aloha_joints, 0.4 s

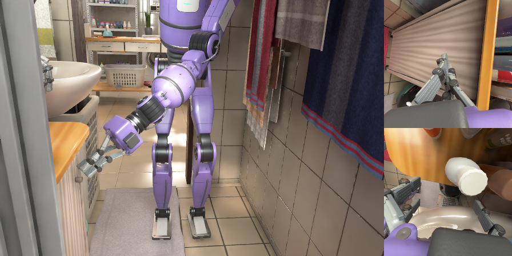R joints 18 83 -14 95 79 -72 12, 439 -515 827, 0 0 -100, 0 -100 0, 128. L joints 55 -15 -20 31 60 -13 22, 578 -314 653, 49 -69 -53, 31 -43 85, 0. Torso joints 469. Camera 1324 -123 1026, -94 12 -33, 11 99 4
[0.953, -0.263, -0.347, 0.542, 1.043, -0.231, 0.381, 0.00, 0.319, 1.441, -0.242, 1.653, 1.384, -1.257, 0.217, 1.00, 0.469]

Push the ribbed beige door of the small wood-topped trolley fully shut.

[0.719, -0.168, -0.329, 1.021, 0.641, -0.487, 0.718, 0.36, 0.316, 1.446, -0.238, 1.657, 1.386, -1.256, 0.218, 1.00, 0.468]
